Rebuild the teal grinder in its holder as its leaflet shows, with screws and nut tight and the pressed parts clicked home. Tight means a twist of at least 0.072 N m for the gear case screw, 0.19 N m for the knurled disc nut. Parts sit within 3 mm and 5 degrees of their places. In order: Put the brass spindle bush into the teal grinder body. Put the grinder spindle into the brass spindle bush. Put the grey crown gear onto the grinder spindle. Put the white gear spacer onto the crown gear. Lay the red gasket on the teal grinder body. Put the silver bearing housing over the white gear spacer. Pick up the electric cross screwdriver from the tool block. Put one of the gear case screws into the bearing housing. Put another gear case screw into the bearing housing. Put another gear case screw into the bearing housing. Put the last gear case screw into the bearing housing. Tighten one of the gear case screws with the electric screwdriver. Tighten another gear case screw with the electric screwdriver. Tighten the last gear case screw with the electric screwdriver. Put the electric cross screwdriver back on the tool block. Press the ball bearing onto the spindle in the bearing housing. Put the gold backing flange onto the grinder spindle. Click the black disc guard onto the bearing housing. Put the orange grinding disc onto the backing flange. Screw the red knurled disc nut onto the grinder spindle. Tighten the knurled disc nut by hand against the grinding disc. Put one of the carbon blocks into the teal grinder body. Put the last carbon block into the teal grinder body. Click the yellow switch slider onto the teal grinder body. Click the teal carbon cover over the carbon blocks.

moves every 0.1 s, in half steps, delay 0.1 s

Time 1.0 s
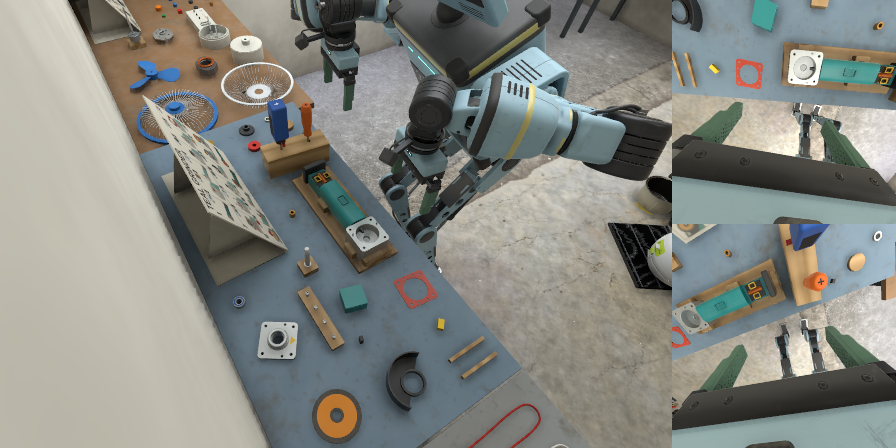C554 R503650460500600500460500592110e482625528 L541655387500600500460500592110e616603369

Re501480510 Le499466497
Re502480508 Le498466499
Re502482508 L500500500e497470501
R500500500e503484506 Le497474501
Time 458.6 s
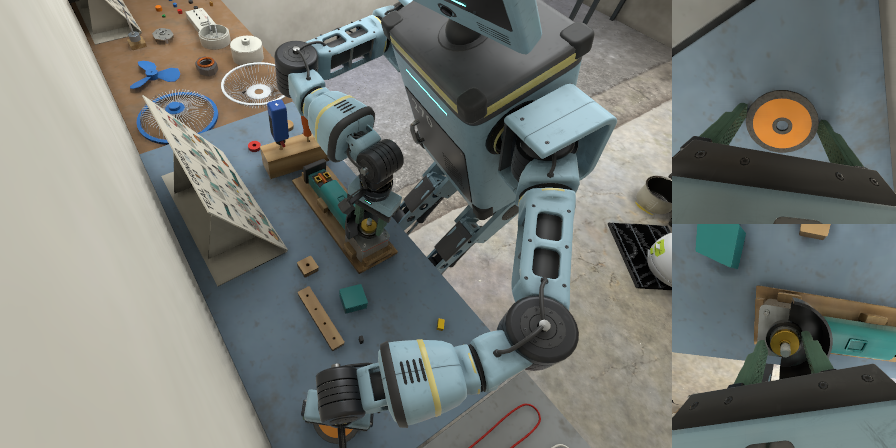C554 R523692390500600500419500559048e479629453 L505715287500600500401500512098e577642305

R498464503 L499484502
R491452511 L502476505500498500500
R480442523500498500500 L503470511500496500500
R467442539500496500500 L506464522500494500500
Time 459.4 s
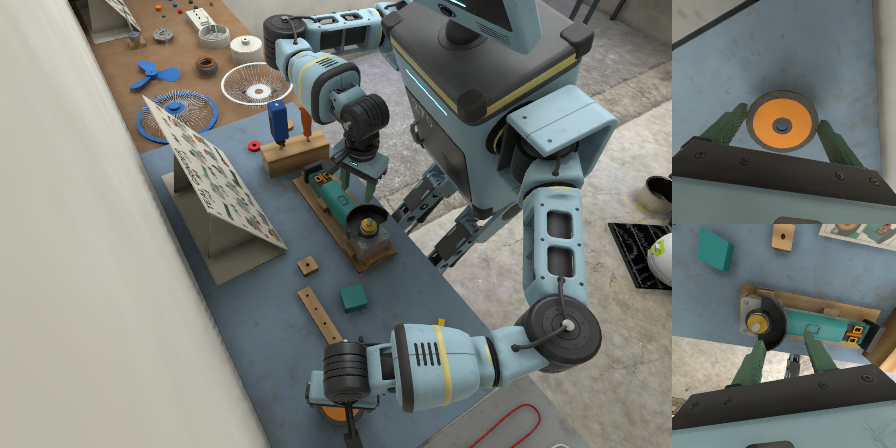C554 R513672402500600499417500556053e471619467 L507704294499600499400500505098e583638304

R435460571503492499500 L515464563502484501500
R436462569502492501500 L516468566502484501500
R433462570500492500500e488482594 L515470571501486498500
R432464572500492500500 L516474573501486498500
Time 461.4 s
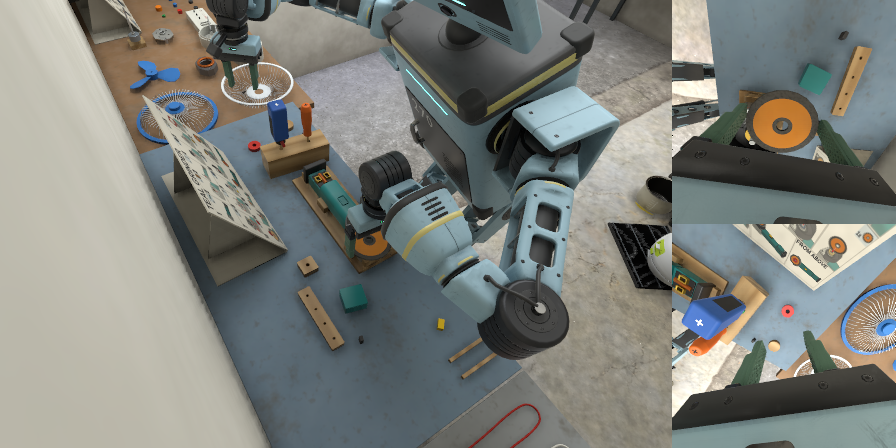C554 R441658478501600500401501516053e477622544 L523679368499600500411499454098e567633307

R495600504500496500500 L507498557500494500500
R499602502e503528506 L507500550500494500500
R501596503500498500500 L506504542500496500500
R500580504 L504508534500496500500
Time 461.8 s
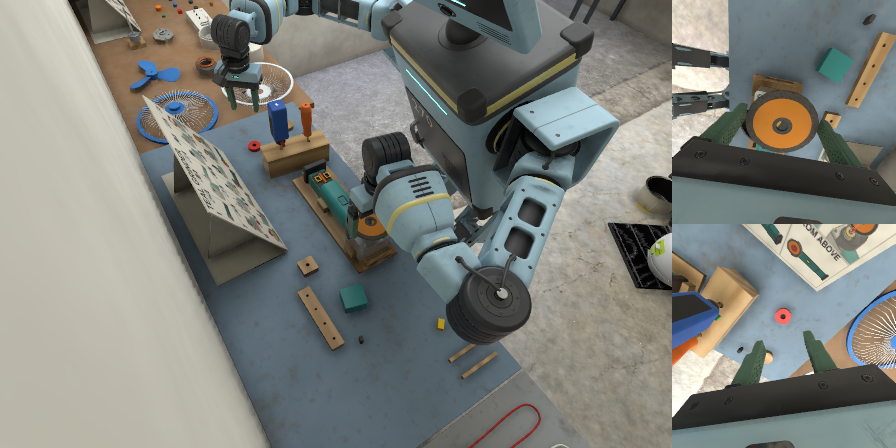C554 R439681480500600500401500512053e478629547 L524679382500600500414500449098e556633313

R501568503 L501510523
R502558501 L500514512
R503550499 L500512504
R504544497 L500510500
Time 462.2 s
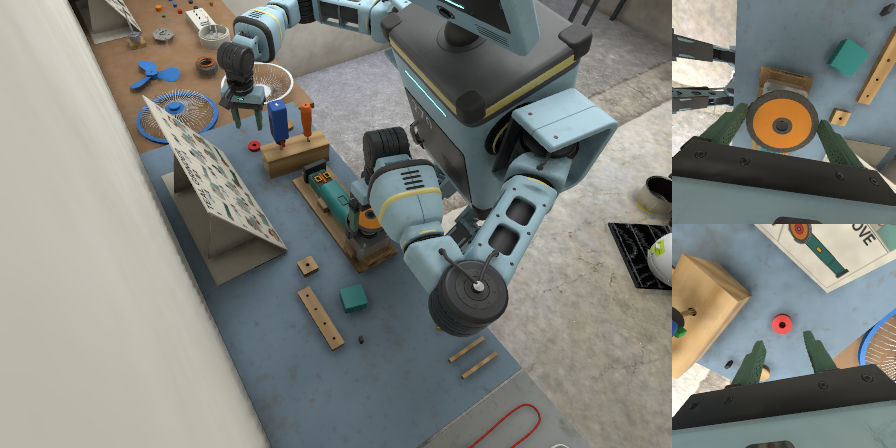C554 R439696481501600500401501511053e478634547 L525681387500600499415500448098e551635316

R501538498 L500506500
R501526498
R500516500
L500500500
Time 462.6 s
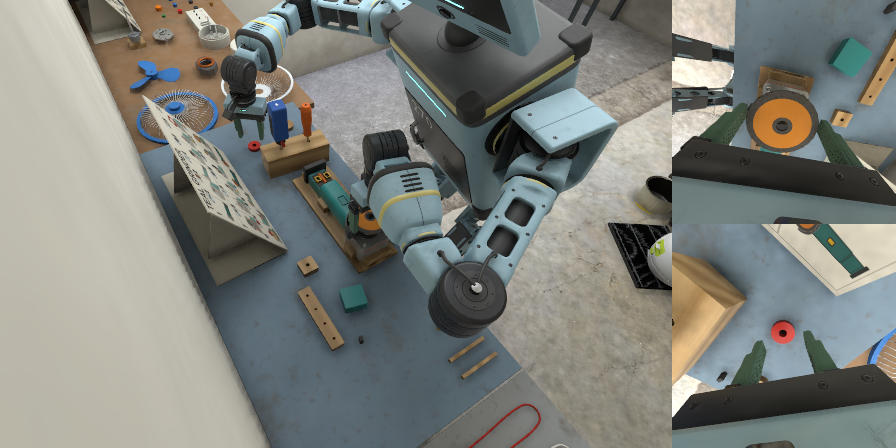C554 R439705481501600500401501511053e478637546 L525682388500600500415500448098e551636316

R500502500
hold
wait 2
R500502500
R501504498 L500502500
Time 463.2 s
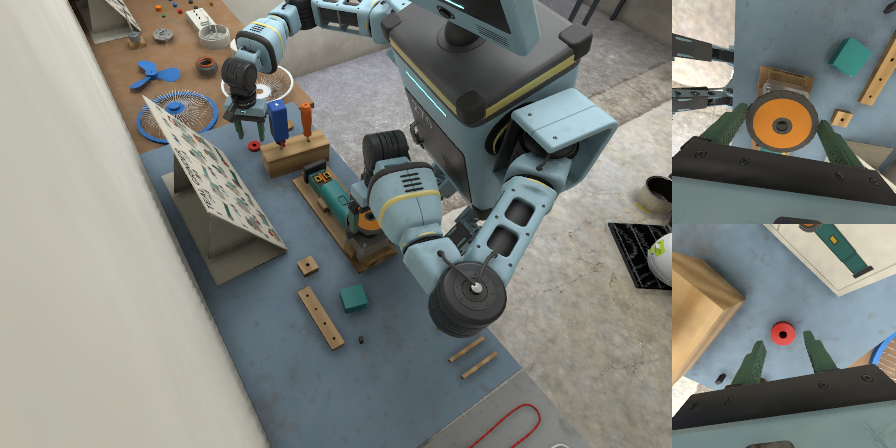C554 R439705481500600500401500511053e478637546 L525682388500600500415500448098e551636316

R501506498 L499504502
R502508501 L499504502
R501510503 L499504502
R502510501 L499506502
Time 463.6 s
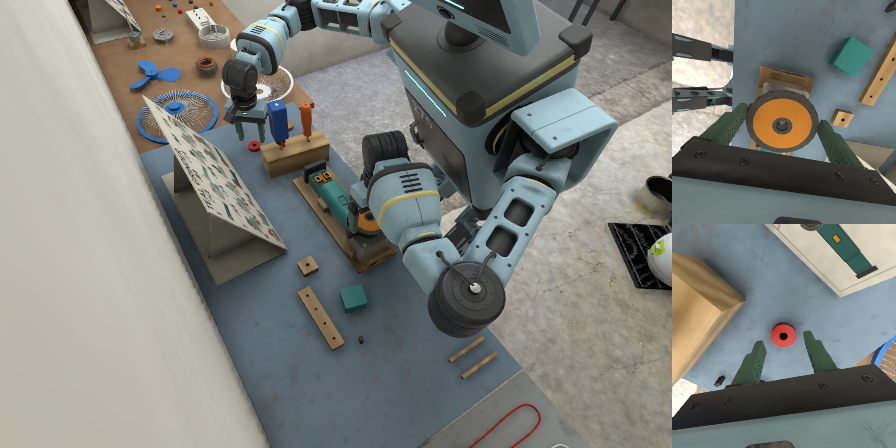C554 R439707481500600500401500511053e478638546 L525683388500600500415500448098e551636316

R500510500 L501506503
R500512500 L502506501
R502512501 L500506500
R502510501 L500506500
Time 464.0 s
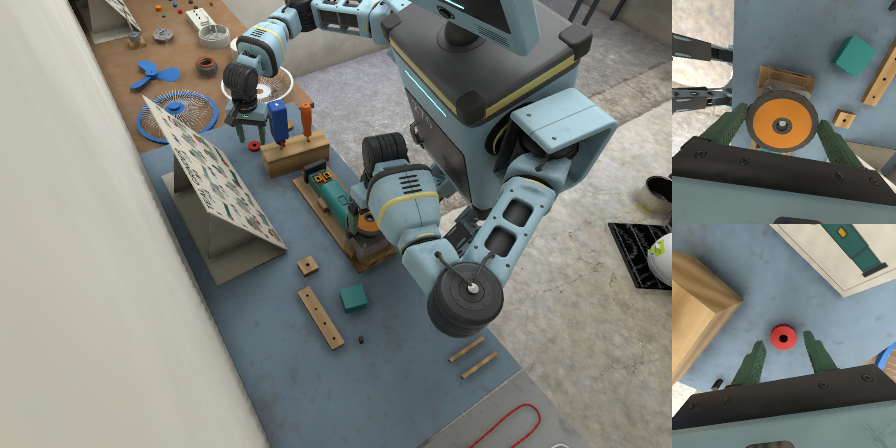C554 R439709481501600500401500511053e478639546 L525685388500600500415500448098e551637316

R500510500 L500506500
R498512499e499496497 L500506500
R500512500 L499504502
R500510500 L499504502
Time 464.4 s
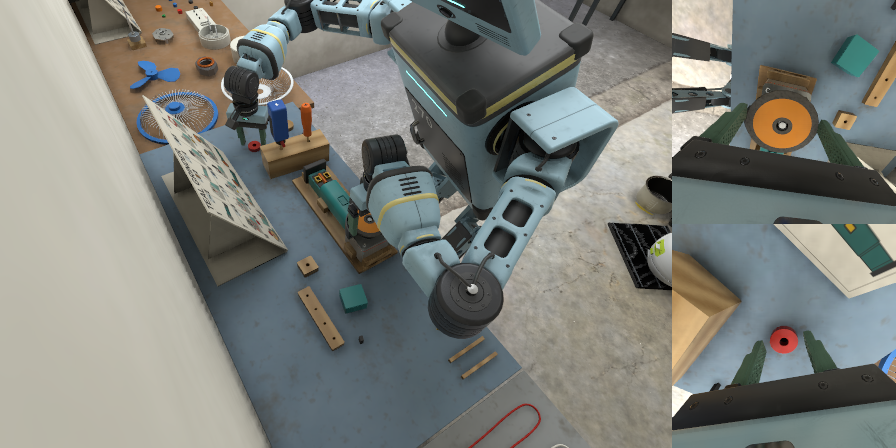C554 R439712481500600500401500511053e478639545 L525686388500600500415500448098e551638316

R502514501 L500504500
R499510502 L501502498
R500506500
R500504500 L500500500
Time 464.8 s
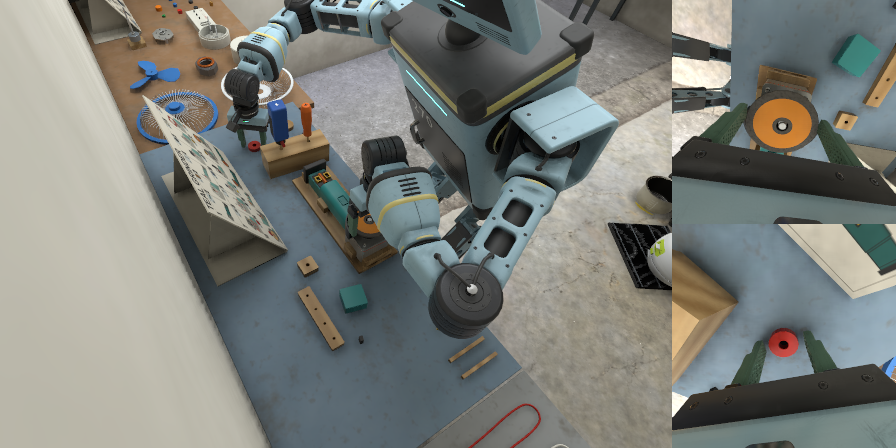C554 R439714481500600500401500511053e478640545 L525687388500600500415500448098e551638316

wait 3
L500500500
L500502500
L500504500
L501504498
